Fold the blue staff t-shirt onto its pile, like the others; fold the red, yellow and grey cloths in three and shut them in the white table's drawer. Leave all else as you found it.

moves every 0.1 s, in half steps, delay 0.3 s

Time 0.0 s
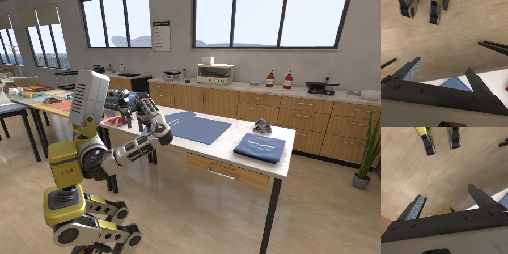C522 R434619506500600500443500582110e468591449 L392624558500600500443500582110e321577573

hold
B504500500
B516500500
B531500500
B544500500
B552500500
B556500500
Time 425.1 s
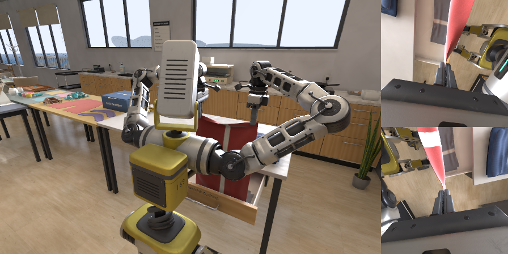C522 R565575436501600504551496586002e593543372 L510578468503600502450503414002e442536492

R500502500 L500502500
R500504500 L500506500
R500506500 L500512500
R500508500 L500514500
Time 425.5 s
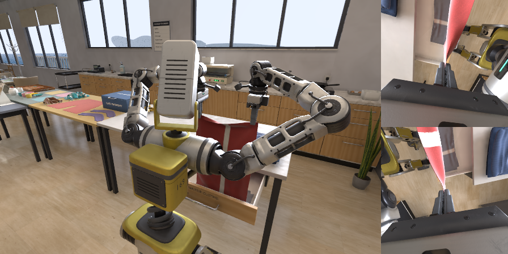C522 R565575436501600504551496586002e593543372 L510578468503600502450503414002e442536492

R500510500 L500514500
R500510500 L500514500
R500510500 L500514500
R500512500 L499514502
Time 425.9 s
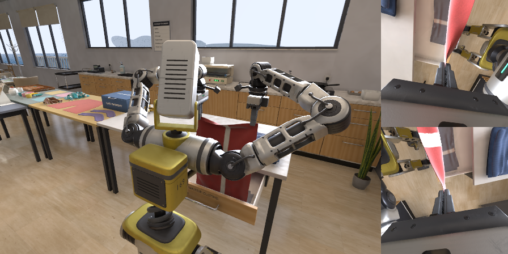C522 R565576436501600504551496586002e594543372 L510581468503600502450503414002e442537492

R501512503 L501514504
R504512508 L504514508
R507514511 L507514511
R508516513 L508514513
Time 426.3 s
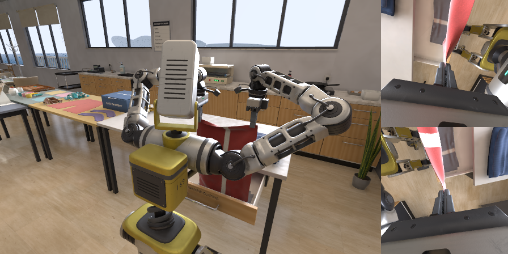C522 R565578436501600504551496586002e594544372 L510584468503600502449503414002e442538493

R509516516 L510516514
R509516516 L509516516e503502503
R509518516 L509518516
R509518516 L509518516
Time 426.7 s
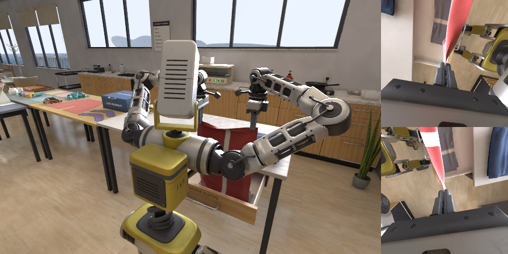C522 R566581438501600504551496586002e595545373 L511587470503600502450503414002e442539495

R510518519 L510520519
R510520519 L510520519
R510522519 L510520519
R512522519e500500511 L512520519
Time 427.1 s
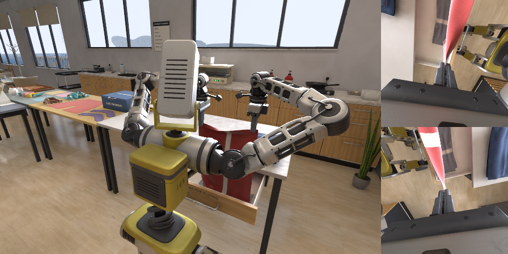C522 R568585441501600504551496586002e596546375 L513591474503600502450503414002e444541496

R512522521e499500510 L512522521
R514520522 L511522523
R513522524 L514522522
R513524524 L514524522
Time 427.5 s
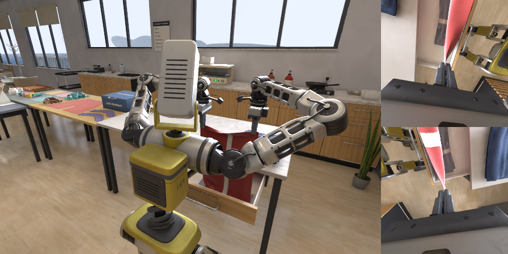C522 R571590446500600504551497586002e597547378 L516596478503600502450503414002e445543498

R515526524 L515526524
R515526524 L514526526
R514526526 L514528526
R513528528 L516528527
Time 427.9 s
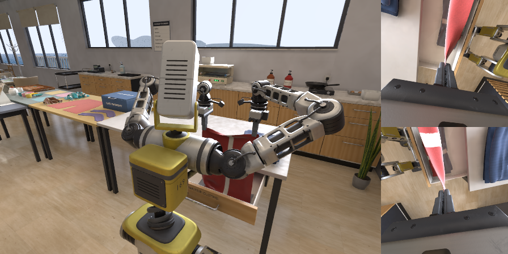C522 R574595451501600504551497586002e598548381 L519601483503600502449503414002e447546500

R517528529 L515528529
R518528527 L515528529e511510506
R516526527 L516526527
R513524524 L515524524
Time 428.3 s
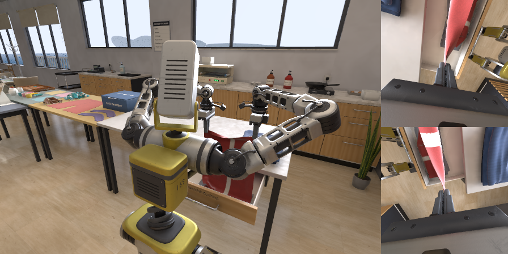C522 R577601457501600504551497586002e599550386 L522607489503600502450503414002e450550502

R512520519 L512520521
R508514513 L508514513
R504508508 L504508506
hold
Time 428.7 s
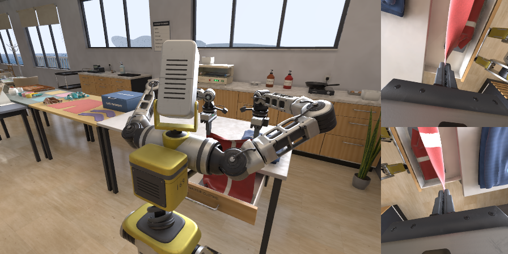C522 R580607463501600504551497586002e599551391 L526613495503600502449503414002e453553503

hold
hold
hold
hold
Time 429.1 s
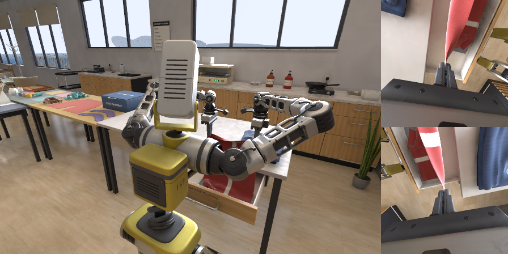C522 R582609465501600504551496586002e599552393 L527615497503600502449503414002e454554504

hold
hold
hold
hold
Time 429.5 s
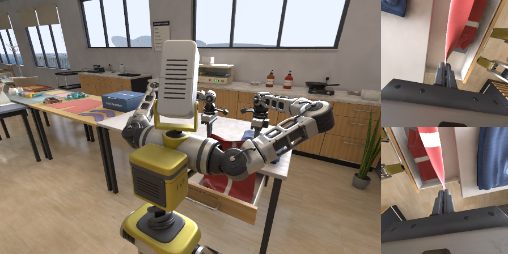C522 R582609465501600504551496586002e599552393 L527615497503600502449503414002e454554504

hold
hold
R495492496e496492494 L495492496
R491484490e494488492 L491482490
R488474485e496488488 L488472487
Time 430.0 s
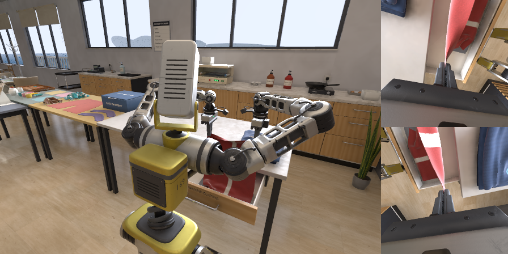C522 R582609465501600504551496586002e599552393 L527615497503600502450503414002e454554504

R486470485e496490486 L484468484
R486470485e494490487 L484468484
R486470485 L486468485
R488470487 L488468485
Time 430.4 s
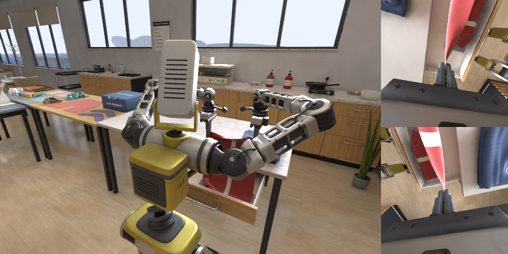C522 R580605462501600504551496586002e599550391 L525610495503600502450504414002e452553503

R489472490 L491468488
R494474494 L494470494
R496474494 L496472494
R498476495 L497474497
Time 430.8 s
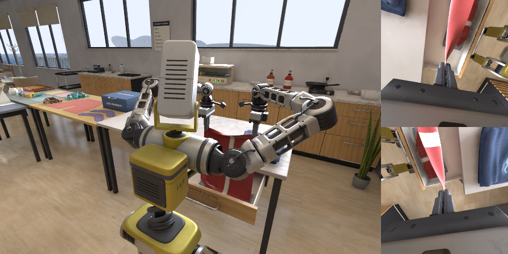C522 R577598459501600504551496586002e597548388 L522603491503600502449504414002e449549502

R497476497 L497474497
R499476497 L499474496
R499476497 L499474497
R499478497 L499476497
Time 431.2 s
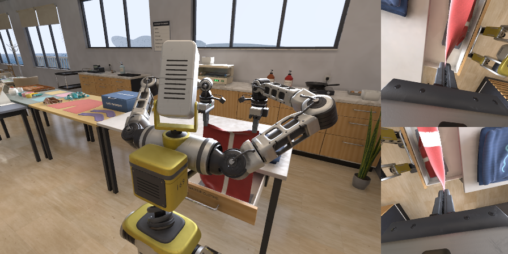C522 R576593458501600504551496586002e596546387 L521597490503600502450503414002e448547500

R498478499 L499478497
R501480498 L501480498
R501484498 L500482500
R500490500 L500486500
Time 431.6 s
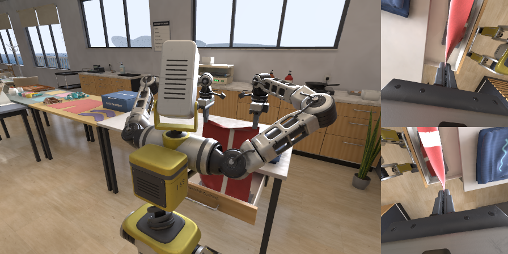C522 R575588458501600504551496586002e595545387 L521591489503600502450503414002e448545499

R500492500e494492498 L500490500e498490493
hold
hold
hold
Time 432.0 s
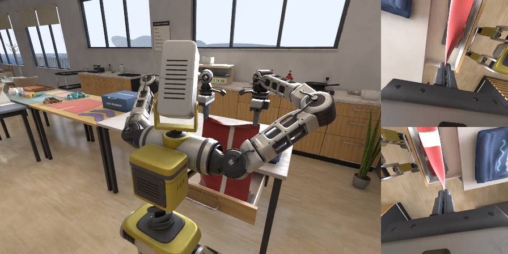C522 R575584457501600504551496586002e595544387 L521588489503600502449503414002e448544498

hold
hold
hold
hold
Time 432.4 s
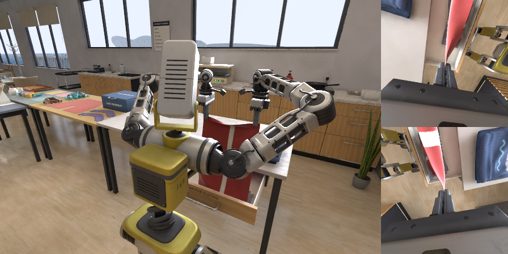C522 R575584457501600504551496586002e594543387 L521587489503600502449503414002e448543497

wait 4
R501504503 L503504503
R504510506 L504510506
R509516510 L507516509
R511520512 L509520512
R511522512 L511520512
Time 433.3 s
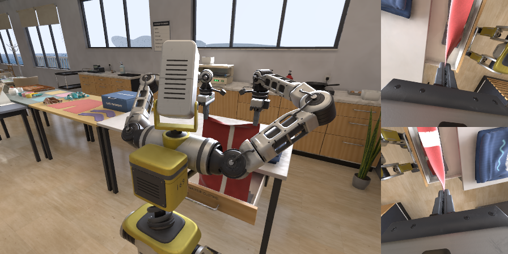C522 R575584457501600504551496586002e594543387 L521588490503600502450503414002e448543497

R511522512 L511522512
R509522512 L511522512
R509524512 L509522512
R509524512 L509524512
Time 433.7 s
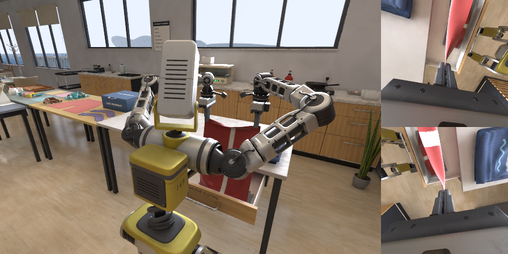C522 R578588460501600504551496586002e595545389 L523592492503600502450503414002e450545499

R507524511 L507524511
R507524511 L507524511
R507526511 L507526511
R507528511 L507526511
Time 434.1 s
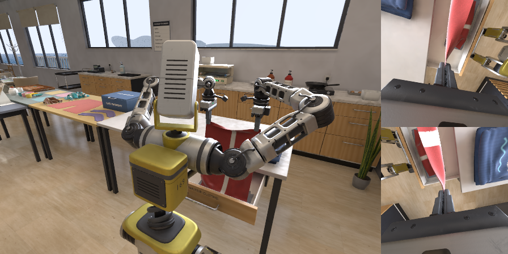C522 R580594462501600504551496586002e596547391 L525597494503600502449503414002e452548500

R505528510e502504507 L505528510
R505528510e502504507 L505528510
R506528508e502506507 L505528510
R506526508 L506528508
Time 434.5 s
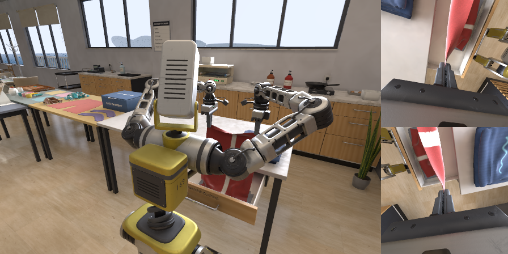C522 R581600465501600504551496586002e597549393 L527603497503600502450503414002e453550502

R506524508 L504524506
R504518506 L502518505
R503514503 L503514503
hold
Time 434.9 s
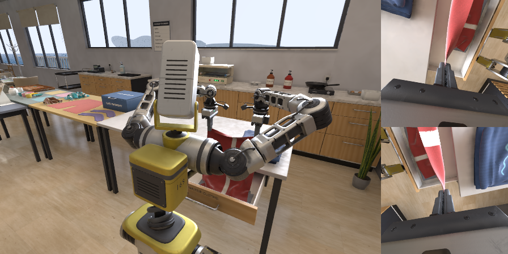C522 R582606467501600504551496586002e598550394 L528609499503600502450503414002e454553503

hold
L499500502
hold
hold
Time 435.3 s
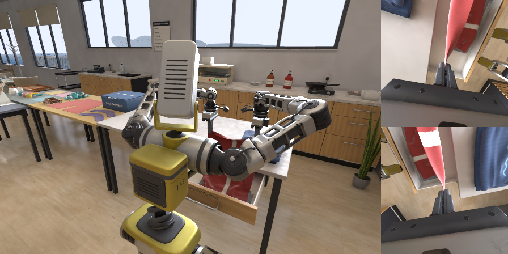C522 R583609468501600504551496586002e598551395 L528612500503600502450503414002e455555504

hold
hold
hold
hold
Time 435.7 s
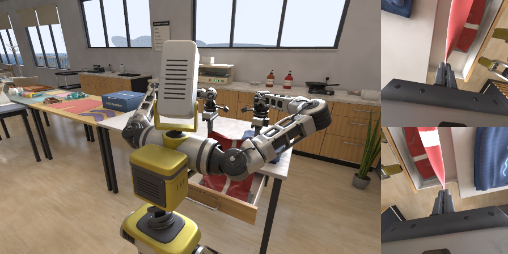C522 R583609468501600504551496586002e598551395 L528612500503600502450503414002e454555504

hold
R502500505 L504498506
R507500511 L507496511
R509500518 L510496519
R510500520 L515494524
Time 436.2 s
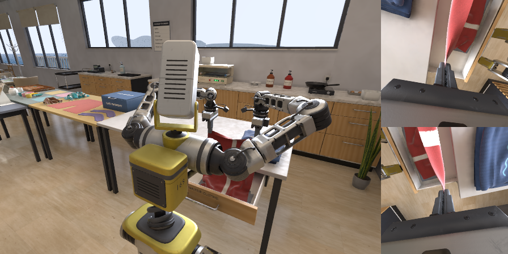C522 R583609468501600504551496586002e598551395 L528612500503600502450503414002e454555504

R512498521 L515494524
R514498520 L515494524
R512500521 L514494526
R512500521 L514494526
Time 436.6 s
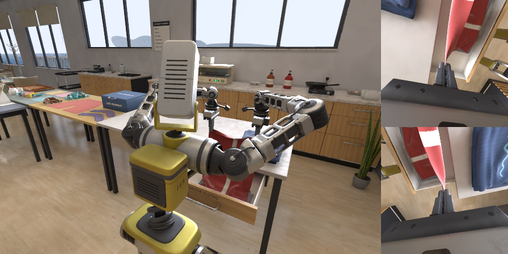C522 R585609471501600504551496586002e598551398 L531611504503600502450503414002e457556504

R512500519 L513494524
R511498517 L512494519
R506498513 L509496516
R503500510 L507496511
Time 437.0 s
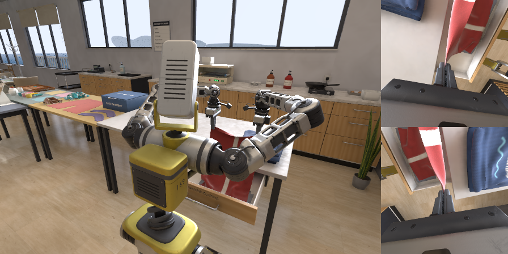C522 R588609476501600504551497586002e597552402 L534610510503600502449503414002e460557503

R502500505
hold
R500500500
L499500502
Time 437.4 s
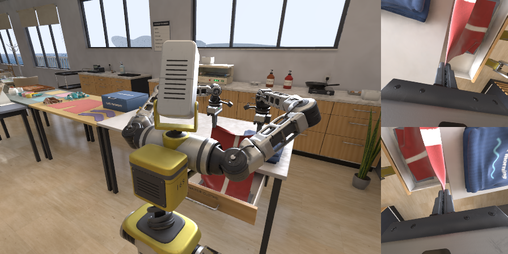C522 R589608479501600504551496586002e596553405 L536609513503600502449503414002e463557503

hold
hold
hold
hold
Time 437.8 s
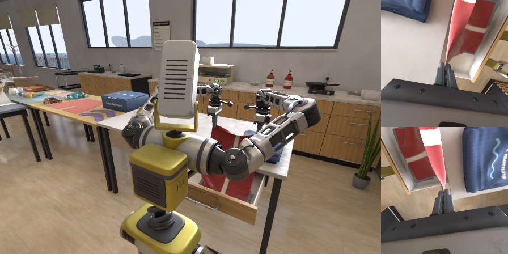C522 R589608479501600504551496586002e596553405 L536609513503600502449503414002e463557503

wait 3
R496500492 L495500490e492490497
R493500485 L490502481
R488500479 L484502473
R484502473 L482506468
R483502471e504494476 L480506466
R485504471e502492475 L480508466
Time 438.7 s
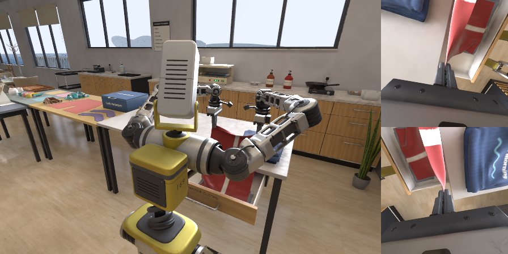C522 R589608477501600504551496586002e597552404 L535609511503600502450504414002e461556502

R484504473 L482510468
R484506473 L483512469
R486506474 L483514471
R486508474499500502500 L483516471
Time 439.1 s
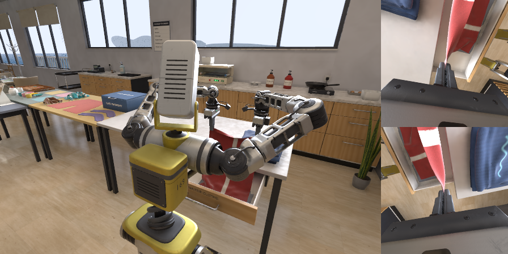C522 R585609471501600504551496586002e598551398 L531610504503600502450504414002e457555503

R484514473 L484518473497500501500
R486520474497500501500 L485522476
R485526476 L486528474497500501500
R485530476497500501500 L486530474
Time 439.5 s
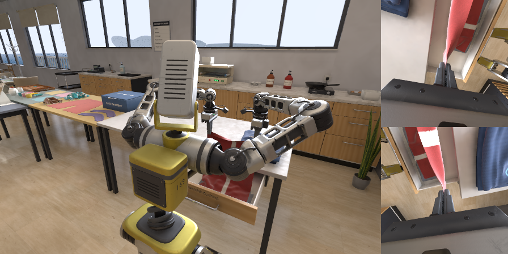C522 R582611466500600504551496586002e599552393 L527614497503600502450504414002e453554504

R485532476 L485530476497500501500
R487532476497500501500 L487530476
R487532476 L486532478497500501500e499502502
R485534476 L486532478
